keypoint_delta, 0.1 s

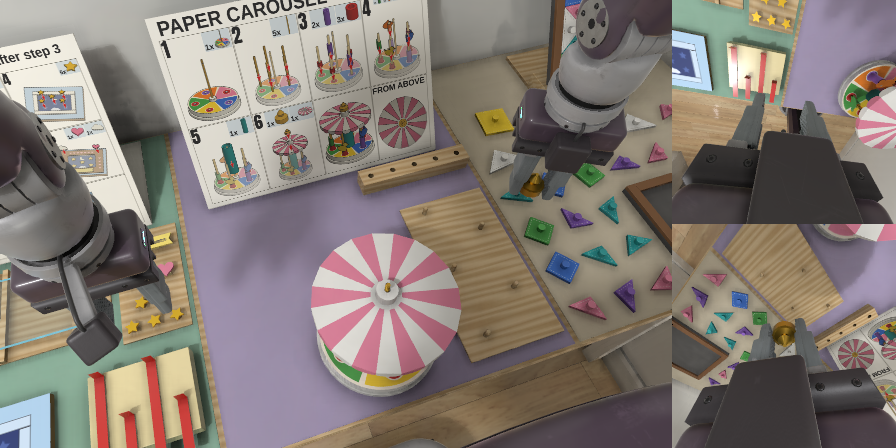R 236 459 335, 0 100 0, -98 0 21, 28. L -203 439 172, 1 100 0, 95 -1 31, 46. Base. Camera 1469, 0 86 52, 100 0 0

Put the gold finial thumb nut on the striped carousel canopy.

R500500500491500502510500498 L497500500500501500500500500 B500500500
